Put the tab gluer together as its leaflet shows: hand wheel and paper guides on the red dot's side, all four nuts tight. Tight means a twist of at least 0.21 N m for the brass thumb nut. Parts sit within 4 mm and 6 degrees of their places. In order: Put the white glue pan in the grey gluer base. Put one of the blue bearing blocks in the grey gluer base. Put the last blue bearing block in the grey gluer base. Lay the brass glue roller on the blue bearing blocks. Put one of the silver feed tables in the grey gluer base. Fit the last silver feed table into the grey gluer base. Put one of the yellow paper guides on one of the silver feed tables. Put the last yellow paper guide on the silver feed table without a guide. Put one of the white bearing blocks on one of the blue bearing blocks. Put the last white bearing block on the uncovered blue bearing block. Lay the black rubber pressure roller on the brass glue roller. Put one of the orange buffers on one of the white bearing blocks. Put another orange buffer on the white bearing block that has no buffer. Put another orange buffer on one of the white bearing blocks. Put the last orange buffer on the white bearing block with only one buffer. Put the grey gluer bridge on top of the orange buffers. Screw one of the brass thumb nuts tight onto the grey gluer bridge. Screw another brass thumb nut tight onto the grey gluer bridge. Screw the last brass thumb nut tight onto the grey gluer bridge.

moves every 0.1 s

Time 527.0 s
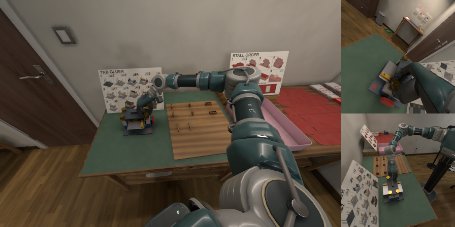C547 R462621364500600499400500492018t514529624i524563626m506562625r490543556l478541551e556552334 E470547

R500498498500514500500t506526491i497483494m500489495
R500498498501515500500t506529489i497482493m500488494
R500498498501515500500t506531488i497481493m499487494
R500498497500515500500
R500498497500515500500t506530488
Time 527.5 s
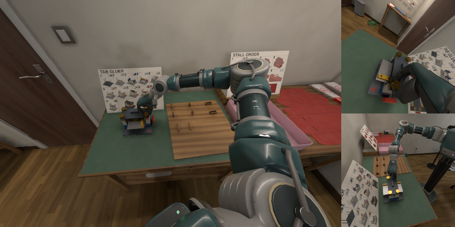C547 R463620364500600499402500519017t514530624i525563626m505562625r490543556l478541551e558546333 E470547

R500498498500515500500m500488494
R499498498500513499500
R499498497500508499500
hold
hold
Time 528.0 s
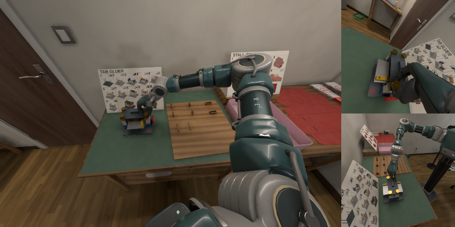C547 R462620364500600499406500534018t514530624i525563626m506562625r490543556l478541551e558542333 E470547

Rt507529489
R500498498501500500500t505522493i497486495m500491496
Rt502508498i499495499m500497499
Rt499500500i500501500m500501500
Rt500499500i500501500m500501500
Rt500499500i500501500m500501500
